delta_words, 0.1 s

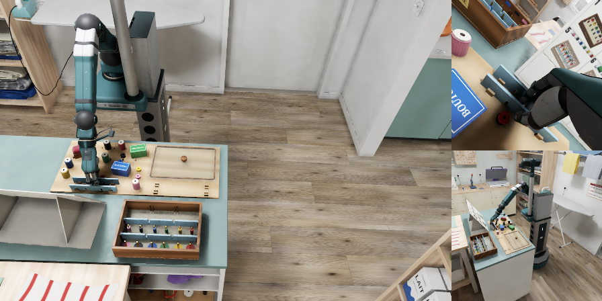R -452 1091 838, 0 100 -1, 5 -1 -100, 13, tips 15 32 125, 22 61 126, 4 59 125. Base. Camera 1133, 4 73 68, 100 -6 0

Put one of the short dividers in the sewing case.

R down 1 tipaway 0 close 9t500506500i499494500m500497501 B500500500
